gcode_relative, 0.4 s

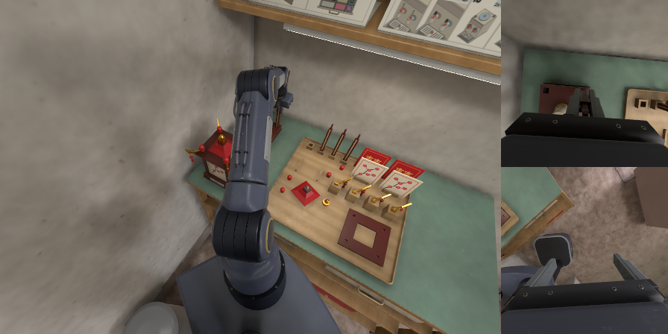R 342 -464 417, 0 0 -100, 0 -100 0, 110. L 500 697 130, 29 17 -94, 51 -86 0, 15. Base. Head 62 55. Camera 5 63 793, 27 51 -82, 88 -47 0

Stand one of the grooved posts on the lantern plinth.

T1 G91 G1 X0.3 Y0.6 Z0.2
T2 G91 G1 X-0.5 Y0.1 Z10.4 A0.0 B0.0 C0.0 S0.4
